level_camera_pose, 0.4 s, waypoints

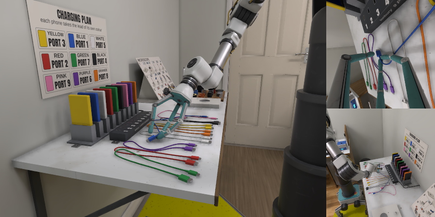R -21 264 667, -52 70 -49, 76 64 12, 15, tips 0 -29 200, 6 4 199, -6 3 200. Base. Camera 286, 0 25 97, 100 2 0
R495566417448570451576564512015t500500500i500500500m500500500 B500500500

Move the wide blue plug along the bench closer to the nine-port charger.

R495566417448571451576564512010t500507501i500500499m501499501
